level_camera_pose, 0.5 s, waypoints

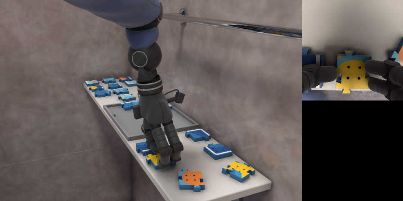R 26 386 671, 15 99 0, 37 -6 -93, 42, tips 0 -34 159, 15 26 158, -15 35 161. Base. Camera 403, 0 33 94, 100 0 0
R507596418515599500537494407042t500500500i500500500m500500500 B500500500

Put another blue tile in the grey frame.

R507592418516599500537494407025t500510497i500498499m500486495
